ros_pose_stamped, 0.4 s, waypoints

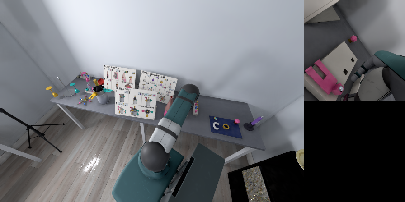R 129 -653 83, -21 -9 -97, 39 -92 0, 20, tips 15 22 125, 15 71 126, 6 43 74. Base. Head -52 49. Camera -11 112 993, 41 -52 -75, -78 -62 0
pose: {position: {x: 0.1294, y: -0.6530, z: 0.0829}, orientation: {x: 0.974, y: 0.196, z: -0.112, w: 0.021}}
gripper: {position: 0.0200}
thumb: {thumb_x: 0.0152, thumb_y: 0.0223, thumb_z: 0.1246}
index: {index_x: 0.0152, index_y: 0.0711, index_z: 0.1257}
middle: {middle_x: 0.0063, middle_y: 0.0434, middle_z: 0.0742}
base: {forward: 0.0000, left: 0.0000, turn_left: 0.000}
head: {pan: -0.900, tilt: 0.850}

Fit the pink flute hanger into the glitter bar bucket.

pose: {position: {x: 0.1304, y: -0.6526, z: 0.0518}, orientation: {x: 0.974, y: 0.196, z: -0.112, w: 0.022}}
gripper: {position: 0.0198}
thumb: {thumb_x: 0.0154, thumb_y: 0.0221, thumb_z: 0.1246}
index: {index_x: 0.0151, index_y: 0.0710, index_z: 0.1256}
middle: {middle_x: 0.0061, middle_y: 0.0438, middle_z: 0.0740}
base: {forward: -0.0001, left: 0.0000, turn_left: 0.000}
